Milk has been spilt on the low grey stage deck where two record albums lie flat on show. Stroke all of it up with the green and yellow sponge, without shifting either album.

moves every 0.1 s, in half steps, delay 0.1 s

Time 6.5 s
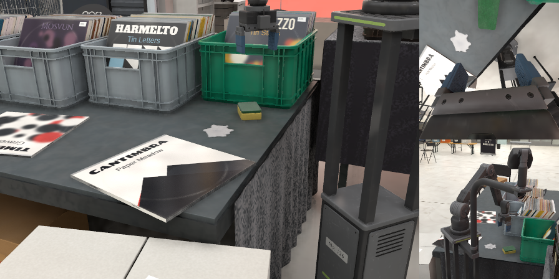C522 R535559564500600500593500537094

hold
R498510502500502500500
R497526508500506500500
R495550515502512502500
R494570519504516502500
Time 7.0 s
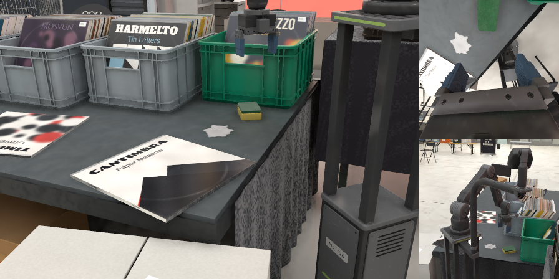C522 R534565565499600500594501533094

R492584523504522502500
R491588527504524502500
R491586529504524502500
R491580531504520500500
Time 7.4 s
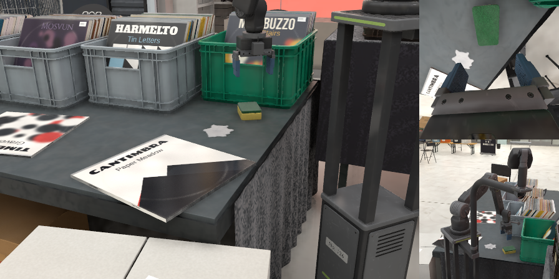C522 R532583571499600503599501517094

R493566527504514500500
R494548519
R495528511502504502500
hold
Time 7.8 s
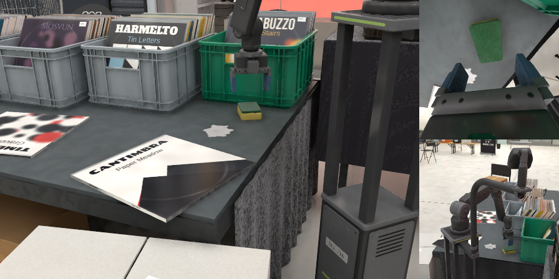C522 R531594575499600505599500510094

R500502500500500500500
hold
hold
R500520500500500500492
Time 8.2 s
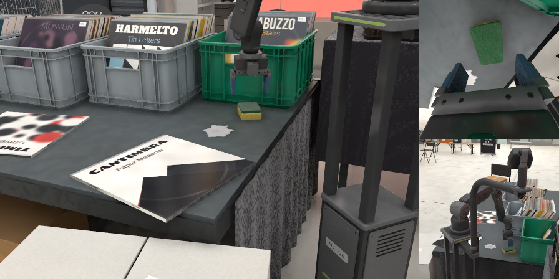C522 R531594575499600505599500510094

R500542500
R500560500
R502566500500500500481
R502562500
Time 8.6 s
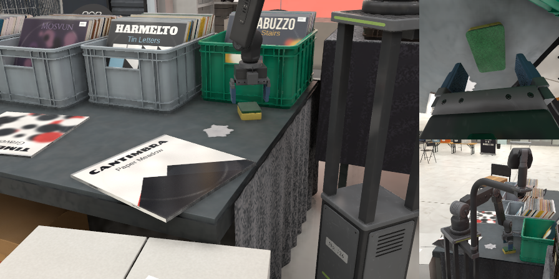C522 R531605575499600505599500510087

R500550500
R500528500
hold
hold
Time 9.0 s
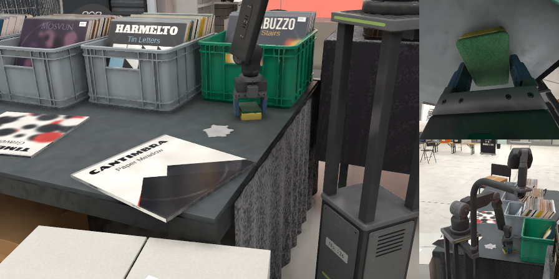C522 R531612575499600505599500510075

R500500500500500500471
hold
hold
hold
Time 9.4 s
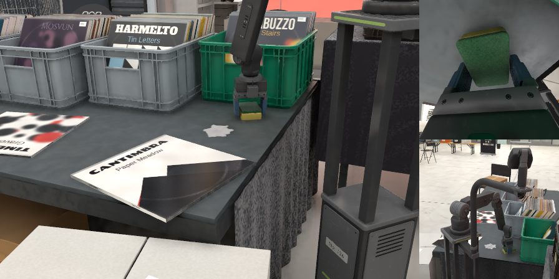C522 R531612575499600505599500510074

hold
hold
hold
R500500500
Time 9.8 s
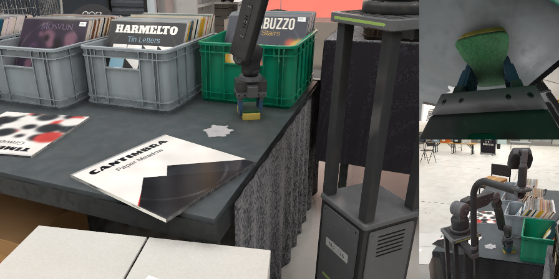C522 R531612575499600505599500510048

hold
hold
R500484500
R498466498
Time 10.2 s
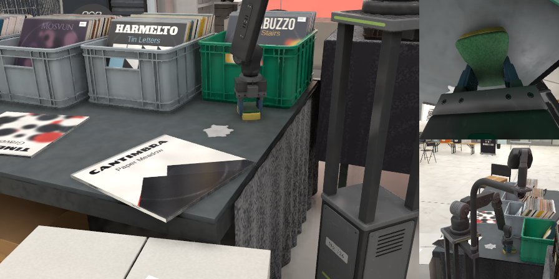C522 R531611575499600505599500510048

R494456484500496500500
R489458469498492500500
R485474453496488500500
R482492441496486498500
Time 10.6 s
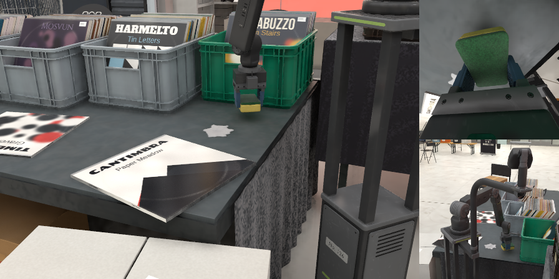C522 R529603569499600504599501515063

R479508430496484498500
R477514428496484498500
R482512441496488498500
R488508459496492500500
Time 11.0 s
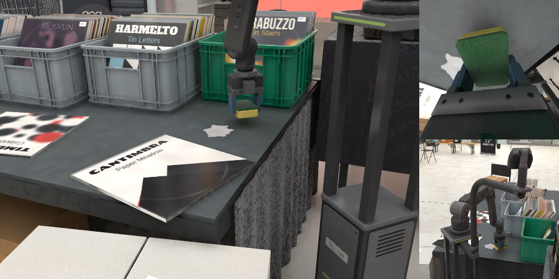C522 R525605557500600501597500525065

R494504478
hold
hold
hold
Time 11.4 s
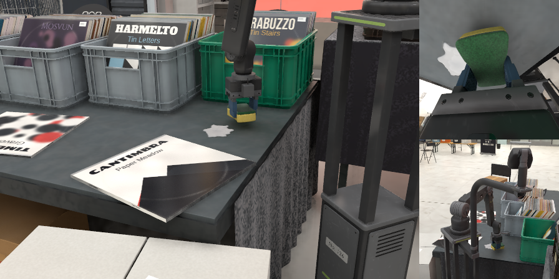C522 R524605553499600500596501527048

hold
R500518500
R498536500
R492540497
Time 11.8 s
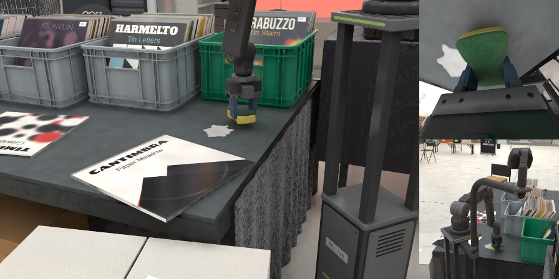C522 R524609553499600500596501527048

R482530496
R463516491
R447506487
R434502482
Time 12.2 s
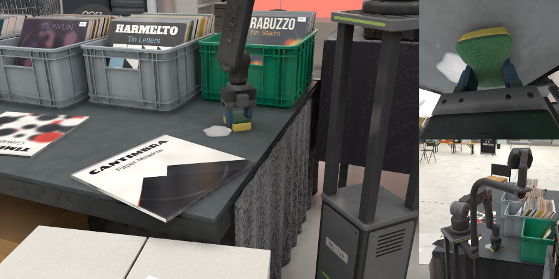C522 R517613551500600500596500527048

R434502480
R434502480
R434502480
R436504478
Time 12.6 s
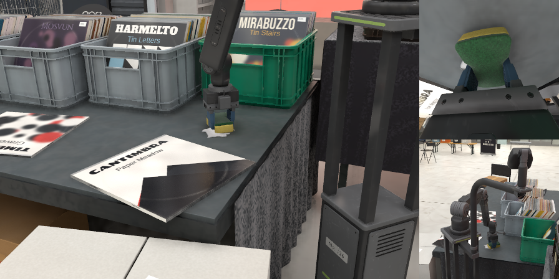C522 R504612547500600500596500527048

R443504475
R466502463
R489502453
R514502452
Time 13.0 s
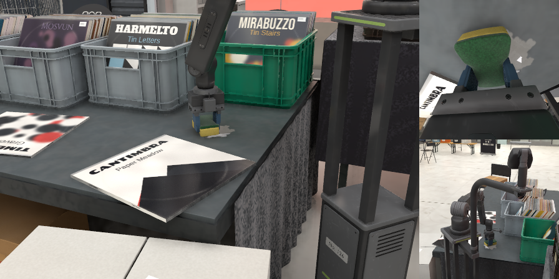C522 R497612541500600500596500527048

R533502465
R549504483
R560504502
R568504514
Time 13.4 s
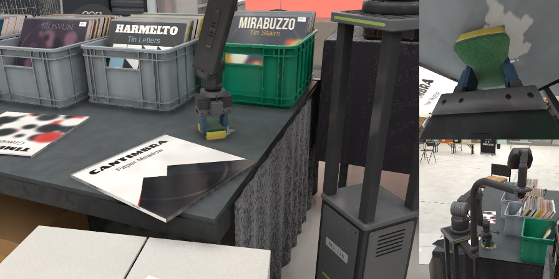C522 R505613537499600500596501527048

R568504518
R562504516
R553504513
R533504507
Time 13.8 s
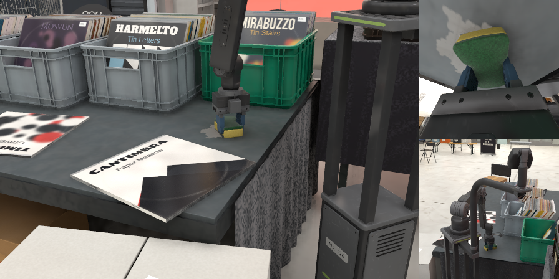C522 R515613540499600500596501527048

hold
R508504499
hold
hold
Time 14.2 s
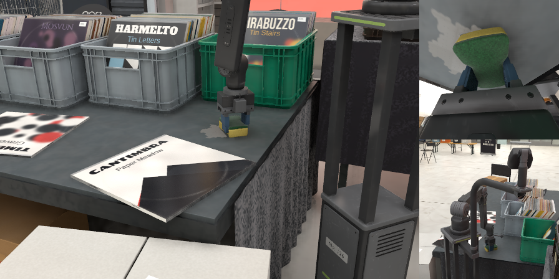C522 R518613541499600500596501527048

hold
hold
R506484499
R506464503
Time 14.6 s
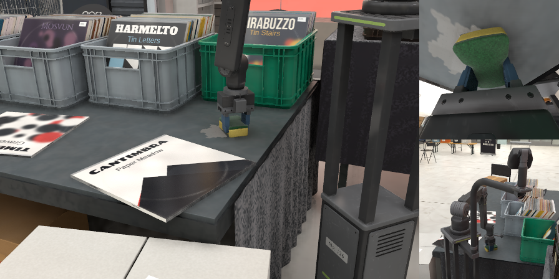C522 R518612540499600500596501527048

R506448518500502500500
R511448531502504500500
R519464550502508500500
R524486566502510500500
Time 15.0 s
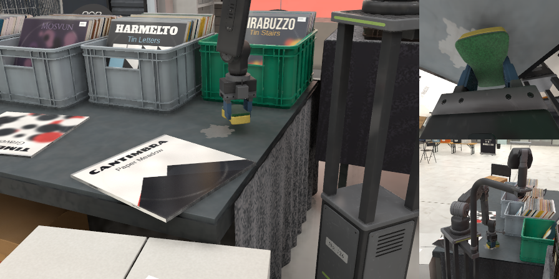C522 R521602547499600501597501524048

R530498582504512500500
R535504589504512500500
R535506589504512502500
R530508582504512502500
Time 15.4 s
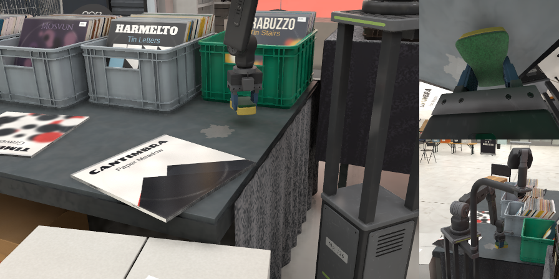C522 R527602564499600503599501516048

R524520566504510500500
R517534549504506500500
R509542527502504500500
R503538512
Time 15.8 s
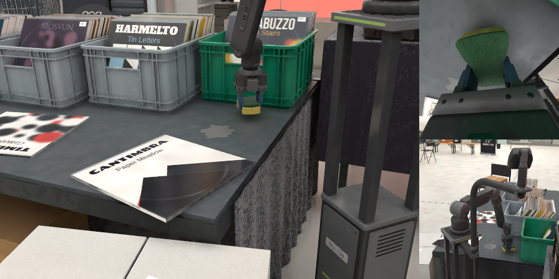C522 R531609575499600505599500510048

R500524502
hold
hold
hold
